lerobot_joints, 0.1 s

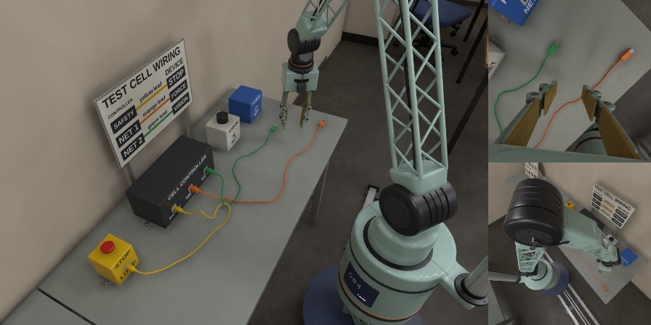R joints 97 24 124 3 32 19, -35 -587 114, 3 0 -100, -88 47 -2, 60. Torso joints 5. Base. Camera 704 252 977, -37 -61 -70, -85 53 -2
{"j1.pos": 97.1, "j2.pos": 24.0, "j3.pos": 124.3, "j4.pos": 2.7, "j5.pos": 31.9, "j6.pos": 18.6, "grip.pos": 34, "t1.pos": 5.3, "forward.pos": 0.0, "left.pos": 0.0, "turn_left.pos": 0.0}

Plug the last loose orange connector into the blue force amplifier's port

{"j1.pos": 101.5, "j2.pos": 24.9, "j3.pos": 123.0, "j4.pos": -0.2, "j5.pos": 31.9, "j6.pos": 25.1, "grip.pos": 34, "t1.pos": 5.4, "forward.pos": 0.1, "left.pos": 0.0, "turn_left.pos": 0.0}
